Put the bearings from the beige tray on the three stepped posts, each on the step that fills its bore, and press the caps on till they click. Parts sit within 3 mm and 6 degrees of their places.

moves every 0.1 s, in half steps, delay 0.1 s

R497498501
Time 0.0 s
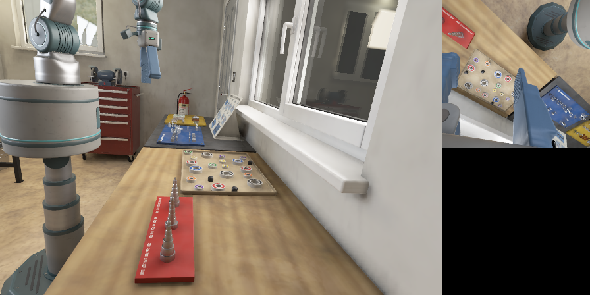C516 R435510464500600500450500587090e370382491

B499496500
B498486500
B495472500
B493459500
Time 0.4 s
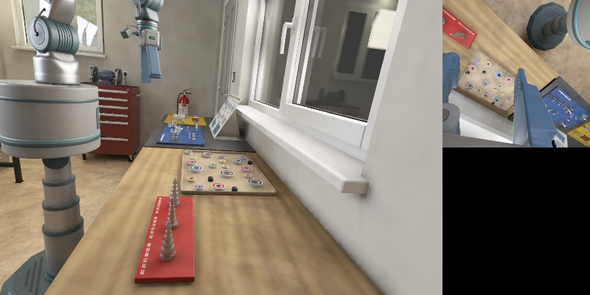C516 R437510459500600499450501587090e373382485

B491449500
B490443500
B490440500
B490441500
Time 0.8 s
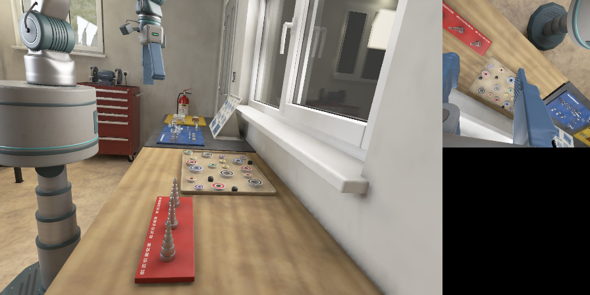C516 R446510435499600500450500587090e381382462

B491445500
B493454500
B494465500
B496479500
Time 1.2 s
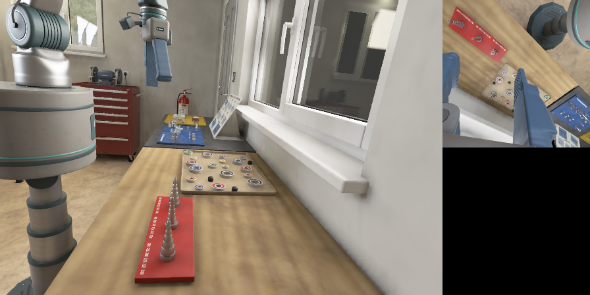C516 R453510416499600500450500587090e388382443

hold
hold
hold
hold
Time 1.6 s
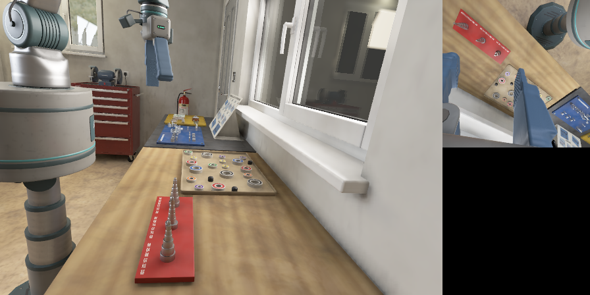C516 R453510415500600499450500587090e388382442

hold
hold
hold
hold
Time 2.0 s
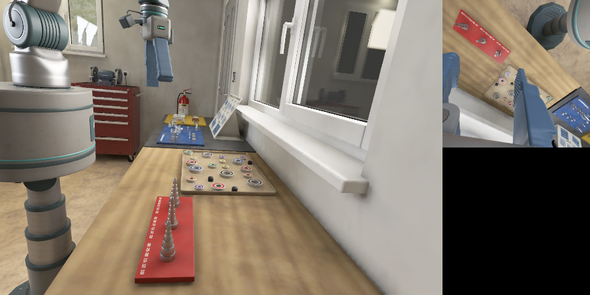C516 R454510414499600500450500587090e389382441

R497502501
R497514501e503518499
R497528501e500534500
R496540500e501544498
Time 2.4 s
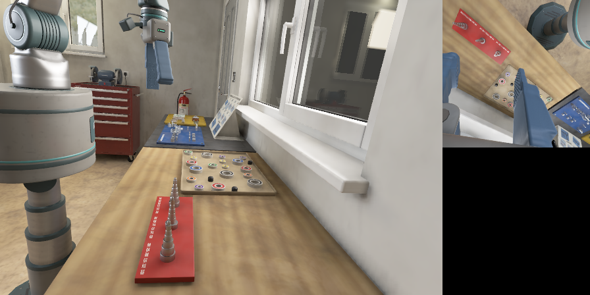C516 R454514415499600500450500587090e389385441

R497548501e506546496
R497552501e509546496
R497544501e505544498
R496538500e501542498
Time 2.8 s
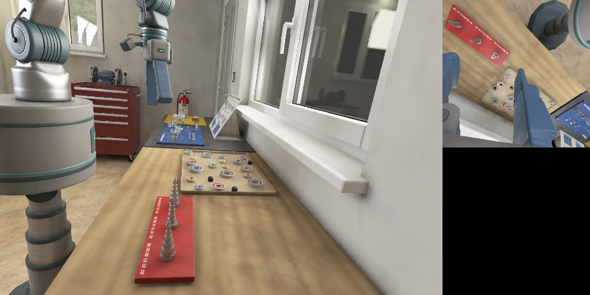C516 R454525414499600500450500587090e390395441

R496536500e500542500
R497536501e500542500
R497538501e502542501
R497538501e503542499
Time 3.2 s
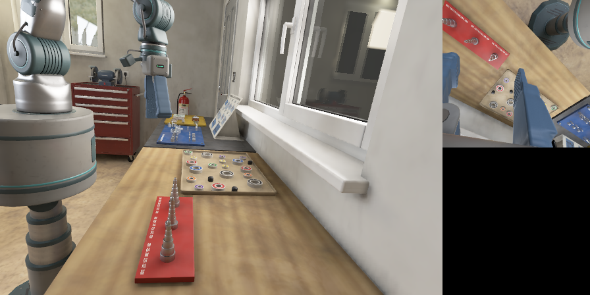C516 R454533414499600500450500587090e390404441

R497538501e503542499
R497536501e500542500
R497530501e496540503
R497518501e495530502
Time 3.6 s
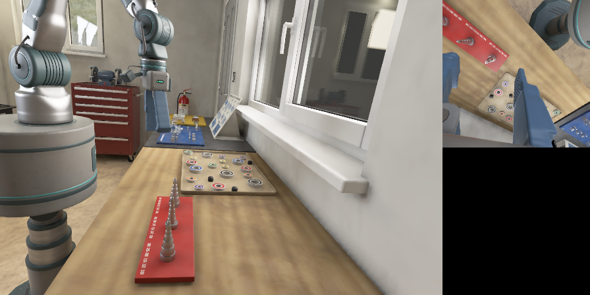C516 R454542414499600500450500587090e389413441

hold
hold
R497498501
hold
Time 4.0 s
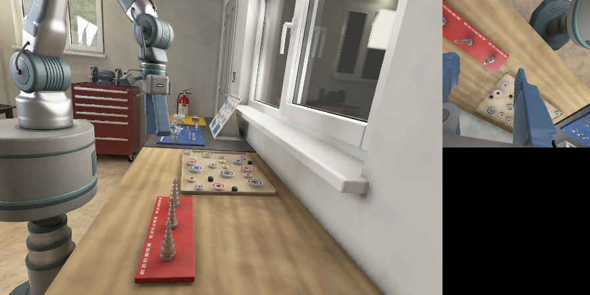C516 R453542414499600500450500587090e389414441

hold
R508502511500500500471
R519506523500502500500
R539512542502506501500
R557518559502508501500
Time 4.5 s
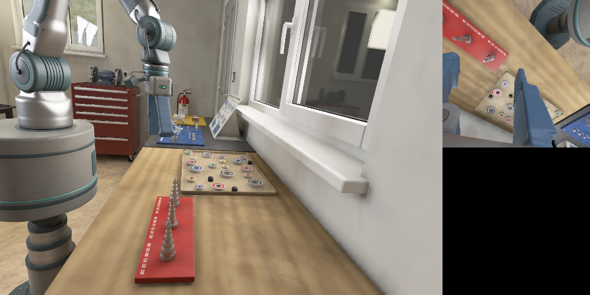C516 R457543418499600500451500587082e393416442

R567522571503512499500
R570522574504514500500
R570522574504516500500
R572524575504516500500
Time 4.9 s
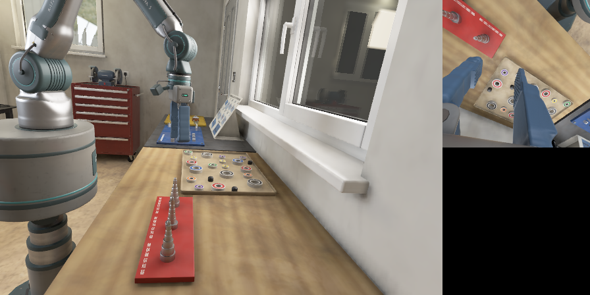C516 R472549433498600501460498592061e406422446

R573524576505516498500
R572522575505516498500
R572522573505516498500
R572524573505516498500
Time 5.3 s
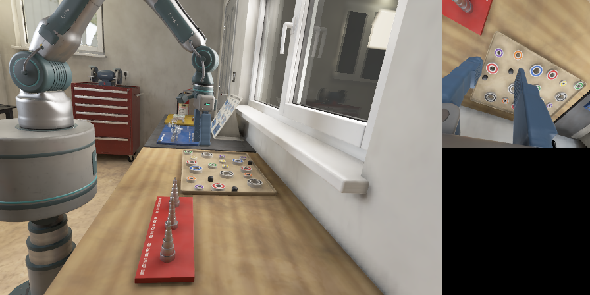C516 R488554449497600504471495596061e418430452

R571532572505516498500
R567540571505516498500
R562554563505516498500
R551564553505514498500
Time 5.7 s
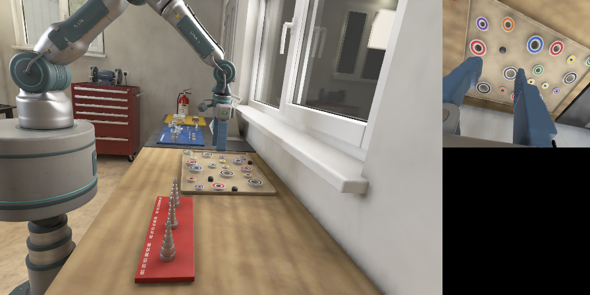C516 R504562464498600508483492598061e431442458

R534568535
R519562521502504496500
R507546508
R502526501
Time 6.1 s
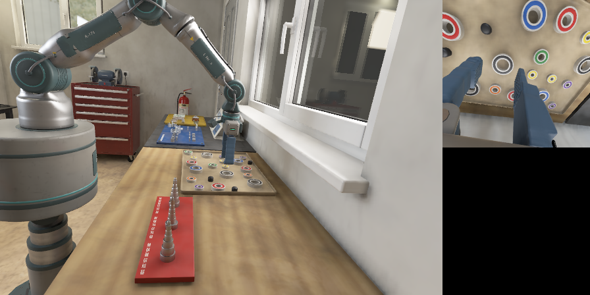C516 R511577471498600509489491599061e439452461

R498510499
R496502498500500500500
hold
hold
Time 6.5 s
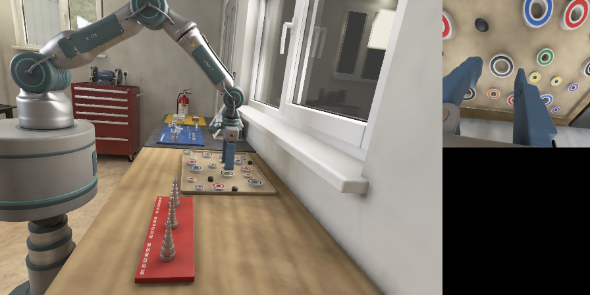C516 R511579471499600509488490599061e439453461

hold
R497496501
hold
R495494502
hold
R497494501
hold
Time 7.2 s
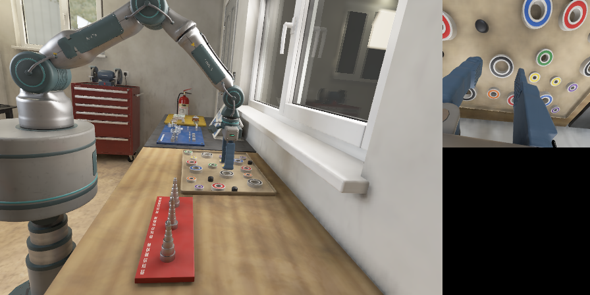C516 R511579471499600509488490599061e439453461

hold
hold
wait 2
R500510500
R500526500
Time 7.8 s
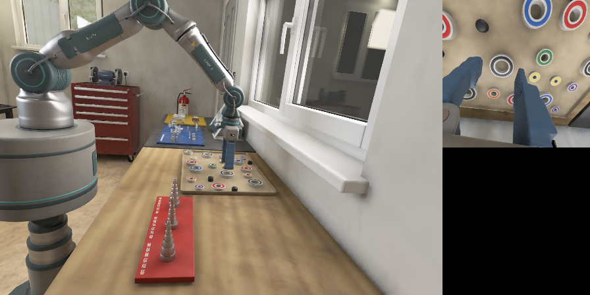C516 R511580471499600509488490599061e439454461

R500538500
R500540500
R497530501
R497516501
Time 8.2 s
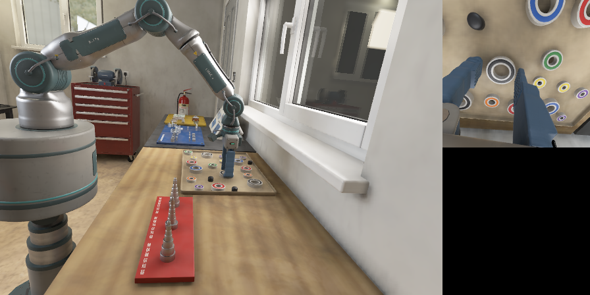C516 R511588471498600509488490599061e443459461

R497506501
hold
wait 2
R497496501500500500460
R497496501500500500460
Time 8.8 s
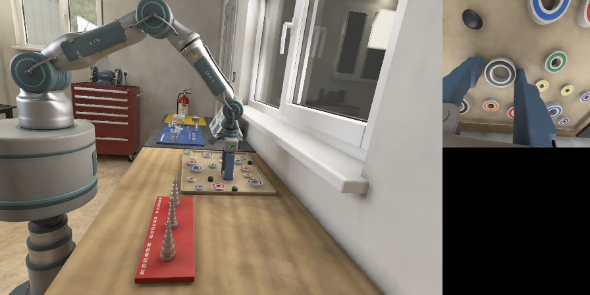C516 R511589471499600510488490599061e443459461

R497496501500500500460
R497496501500500500460
R497496501500500500490
R497496501500500500490
R498490499500500500490
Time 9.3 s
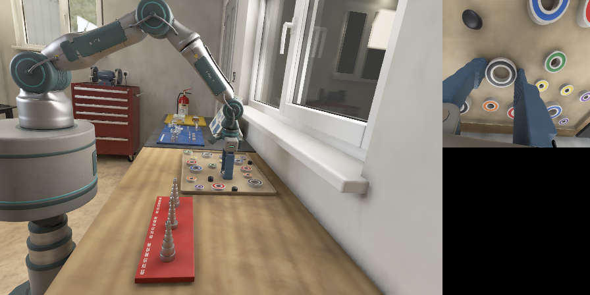C516 R511589471498600510488490599054e443460461

R498476499
R496454495
R489432487
R479428467
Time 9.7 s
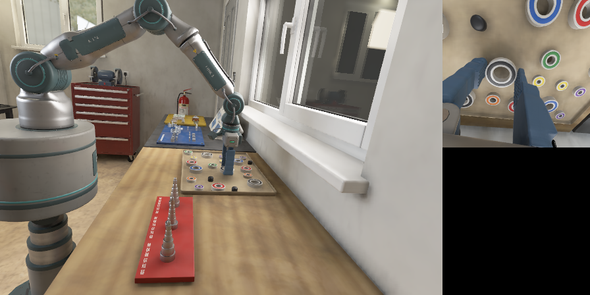C516 R511581470499600510489490599054e440454460

R465440441
R453458424500500500500
R447468414
R446472412
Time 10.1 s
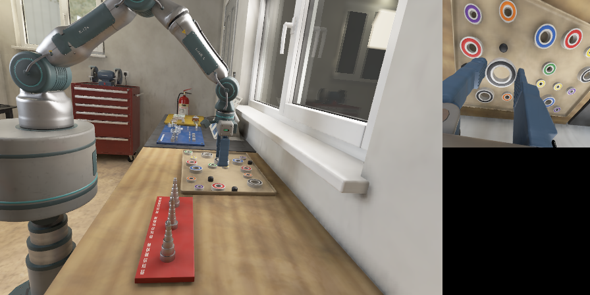C516 R502571454499599510489490599054e432443452

R446472412
R446474412
R446474412
R446476412
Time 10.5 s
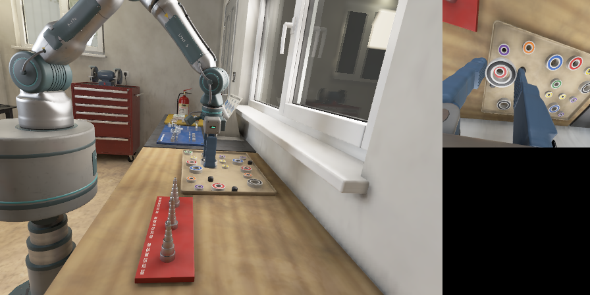C516 R491566435499599510489490599054e424436442

R446476412
R446480412
R446486412497500501500
R451492421
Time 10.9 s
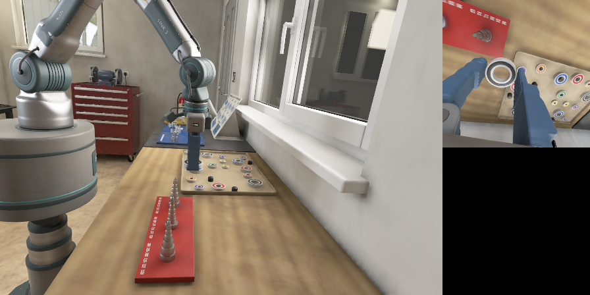C516 R479562416499599510489490599054e416432433

R458496433
R469500450
R480504469
R489504486
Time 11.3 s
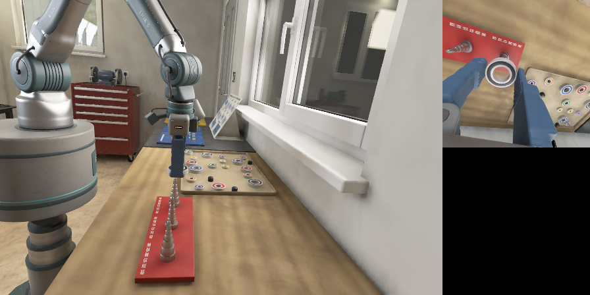C516 R473563405499600510489490599054e414431427

hold
hold
hold
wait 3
R495506504
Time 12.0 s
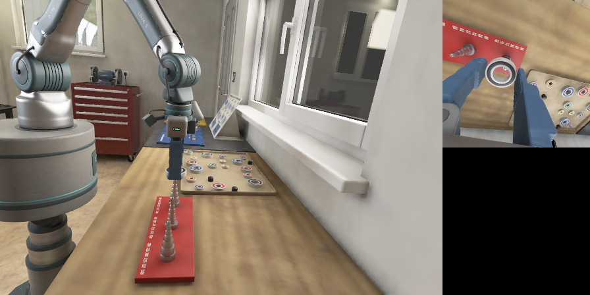C516 R473563404499600509489490599054e414431427

R495518511
R495536509
R497550505
R497552501
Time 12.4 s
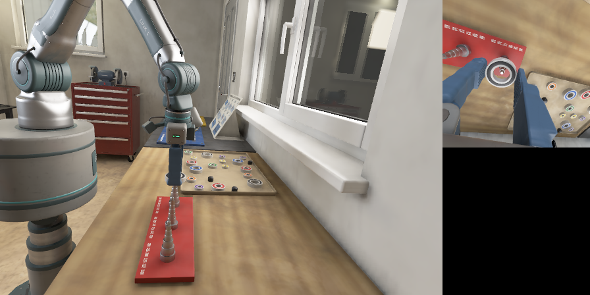C516 R472571405498600510489490599054e418435426

R497542501
R496526500
R497514501
R497506501
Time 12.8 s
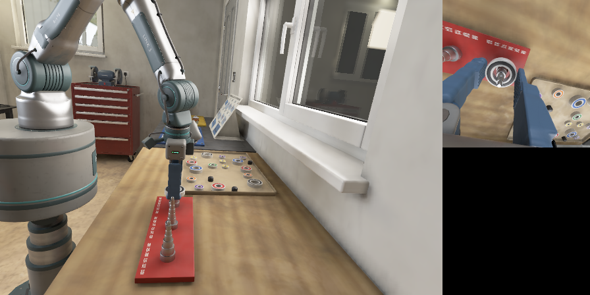C516 R472578405499600510489490599054e421439424

hold
hold
hold
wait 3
R498510499
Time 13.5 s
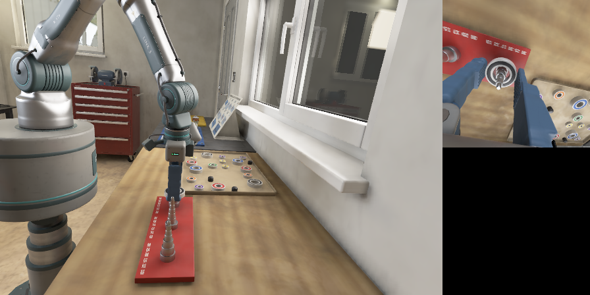C516 R472579406499600510489490599054e421439424

R498522499
R497524501
R497518501
R497516501
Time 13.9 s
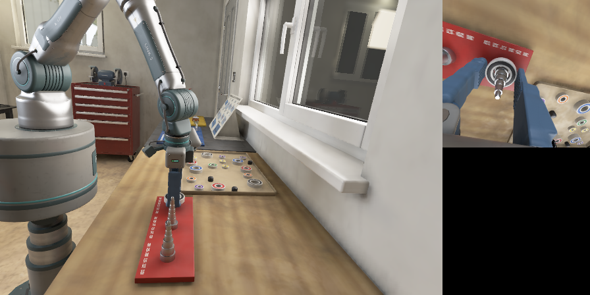C516 R472584405498600510489490599054e424442423

R497516501
hold
R498500499
hold
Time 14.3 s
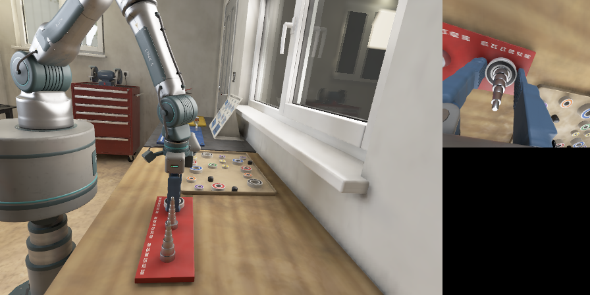C516 R472587405499600509489490599054e425444422

hold
R497498501500500500514
R497498501500500500507
hold
hold
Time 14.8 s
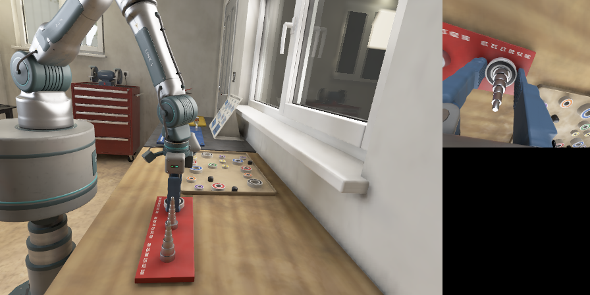C516 R472587405498600510489490599059e425444422

R497494501
R498482499
R499464502
R499434502
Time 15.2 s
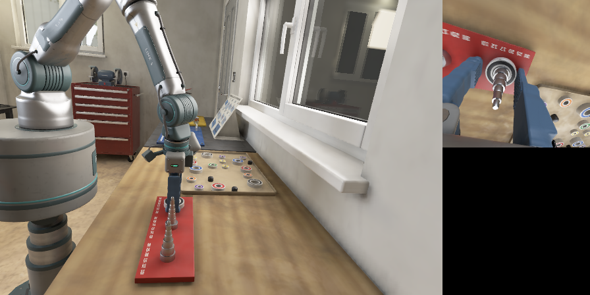C516 R472585405498600510489490599061e424442423

R497410501
R498408504
R506420510500498500500
R531446527500492500500
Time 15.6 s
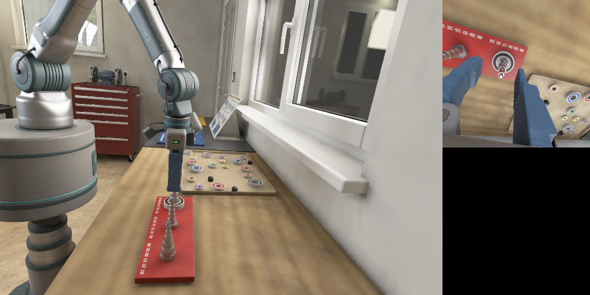C516 R472567406499600509489491599061e415432428

R557470547500484500500
R576492562502476501500
R582502567502470501500
R583510570500468500500
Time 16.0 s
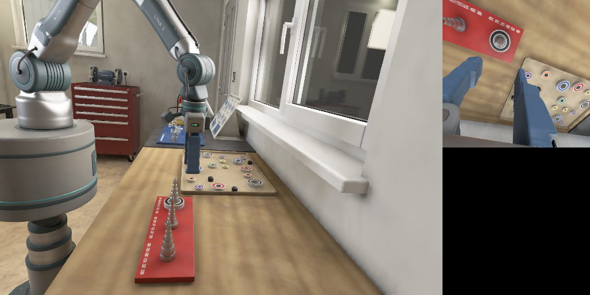C516 R486562416497600509475490596061e422436434

R583516570501468498500
R581520569501468498500
R581522569501468498500
R583522570501468498500
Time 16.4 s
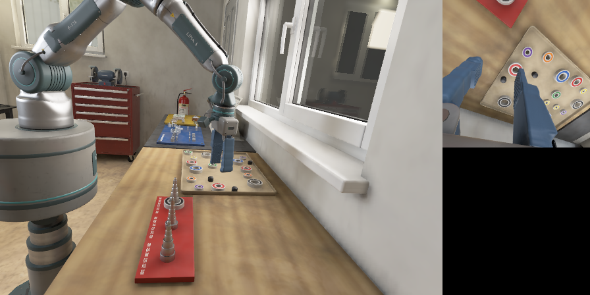C516 R505566431494600508453490587061e434447442

R582524567501468498500
R581526566501468498500
R577528564502470496500
R563536553502480496500
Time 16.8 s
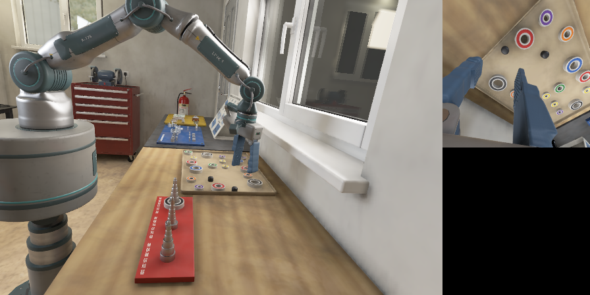C516 R523572446492599507433490573061e446464449

R544542536501490498500
R522538518
R507526508
R499510502
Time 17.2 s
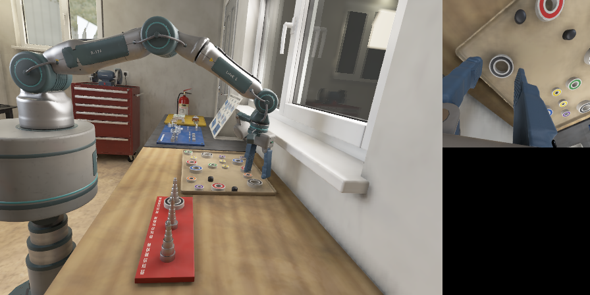C516 R532581452492599507428489568061e451476452

R498502499499500497500
hold
hold
hold
